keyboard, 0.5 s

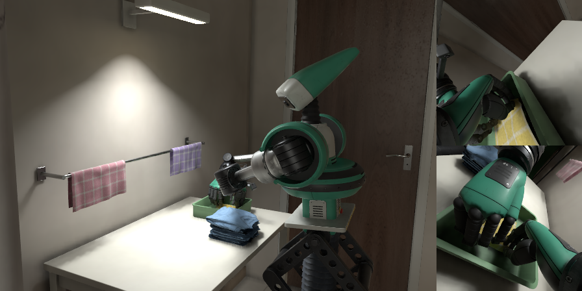R 21 561 1804, -1 100 -1, -48 -1 -88, 1, tips 16 40 123, 22 56 126, 3 55 125, -13 58 122, -29 59 110. L 99 560 1766, -15 97 21, -48 12 -87, 1, tips 16 -42 122, 21 -58 125, 4 -58 124, -13 -58 122, -28 -59 109. Base. Camera 1414, 0 15 99, 100 -1 0

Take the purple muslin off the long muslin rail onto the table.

R> d3 r6 w6 i2 l1 z18 thumb 0 -2 0 index 0 0 -2 middle 1 1 -1 ring -1 1 0 little 1 1 0 L> d3 r7 w6 i1 l1 z18 thumb -1 2 0 index 0 -2 0 middle 0 -1 -1 ring 0 -1 0 little 0 -2 0
